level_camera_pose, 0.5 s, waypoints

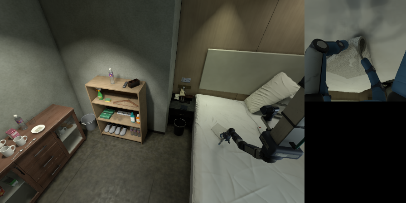R 946 1489 1177, 4 95 31, -68 -20 70, 41, tips 0 -29 147, 114 0 129, 0 29 147, -115 0 129. Base. Camera 1529, 0 60 80, 100 0 0
R736872544504595531432480570041t500500500i500500500m500500500r500500500 B500500500

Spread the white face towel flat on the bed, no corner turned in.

R734862536503594533431478569041r499500500
